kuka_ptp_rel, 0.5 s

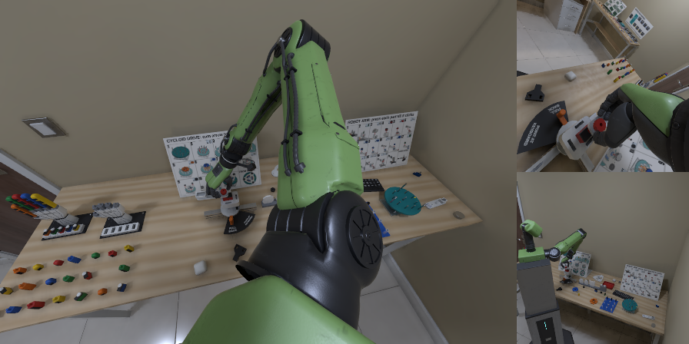R joints -52 123 112 10 65, 409 -309 194, 5 -12 -99, 42 91 -9, 31, tips 15 24 124, 24 70 126, 7 70 125, -10 40 66. Torso joints 806. Base. Head -58 50. Camera 92 -65 757, 34 -54 -77, -85 -53 0

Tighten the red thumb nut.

PTP_REL {A1 -0.11, A2 0.33, A3 -0.09, A4 0.12, A5 -0.17}
